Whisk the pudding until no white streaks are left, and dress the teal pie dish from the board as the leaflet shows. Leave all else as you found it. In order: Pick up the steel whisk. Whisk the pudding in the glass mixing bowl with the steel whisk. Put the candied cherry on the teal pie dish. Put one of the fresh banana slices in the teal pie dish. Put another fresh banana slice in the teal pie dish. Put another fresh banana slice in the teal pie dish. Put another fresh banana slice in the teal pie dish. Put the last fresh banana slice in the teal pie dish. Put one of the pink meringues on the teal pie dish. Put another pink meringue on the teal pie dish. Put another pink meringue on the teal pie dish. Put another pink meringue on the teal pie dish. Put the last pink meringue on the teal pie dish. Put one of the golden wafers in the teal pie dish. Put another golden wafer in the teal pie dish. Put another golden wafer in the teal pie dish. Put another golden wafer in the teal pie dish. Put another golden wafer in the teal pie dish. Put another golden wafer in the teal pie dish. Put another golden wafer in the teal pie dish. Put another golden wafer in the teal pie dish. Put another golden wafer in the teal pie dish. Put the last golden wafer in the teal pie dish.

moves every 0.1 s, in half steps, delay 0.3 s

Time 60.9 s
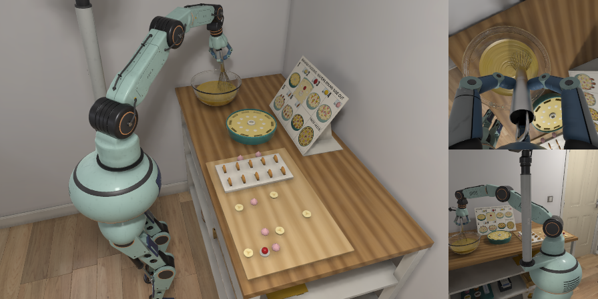C541 R498681640512597520579503438019t500479631i514508632m487507631e450613551

R515494414456500495500
R563498434465500469500
R584502487491500457500
R579504538518498457500
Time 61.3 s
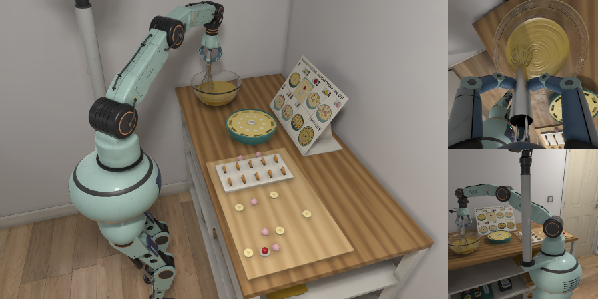C541 R486679629491600503578509439019t500479631i514508632m487507632e450612550

R525504574537498484500
R464504580541496517500
R432500536519496534500
R426496479491496538500
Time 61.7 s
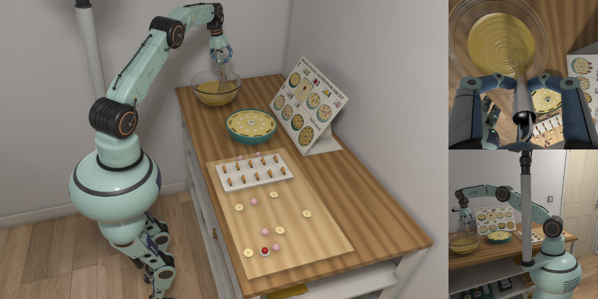C541 R501680630518598504578489438019t500479631i514508632m488507631e450613551

R467494439472498517500
R518496430466500492500
R557498468483502472500
R571502514506502465500
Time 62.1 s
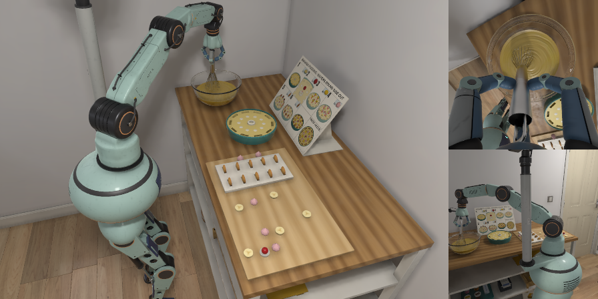C541 R488680634496599510579510439019t500479631i514508631m487507632e450612550

R548502521509500474500
hold
hold
hold
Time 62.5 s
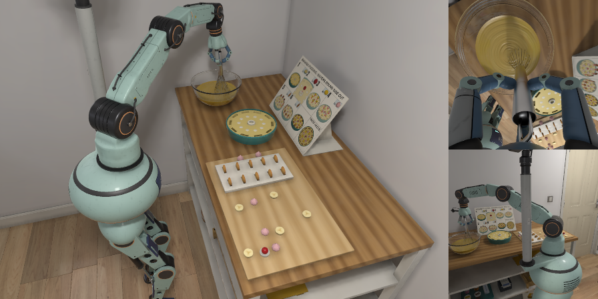C541 R500680630515599504578491438019t500479631i514508632m487507631e450612550

hold
R502500499
Rt500514491i483488485m515491488
R501500497
